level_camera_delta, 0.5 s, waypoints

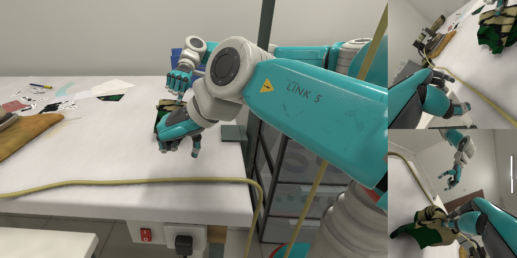R -43 189 425, -29 84 -45, -7 -49 -87, 0, tips 10 24 84, 11 33 83, 4 29 43, -6 28 38, -14 27 35. L -30 195 256, -4 99 15, 96 8 -26, 27, tips 10 -6 82, 10 -56 83, 4 -29 49, -6 -27 44, -14 -25 39. Camera 1058, -2 52 85, 100 3 0

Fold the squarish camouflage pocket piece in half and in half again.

R505526540499500500500t501516495i502487495m500500500r500499501l500500500 L500500500t500500500i500500500m500500500r500500500l500500500
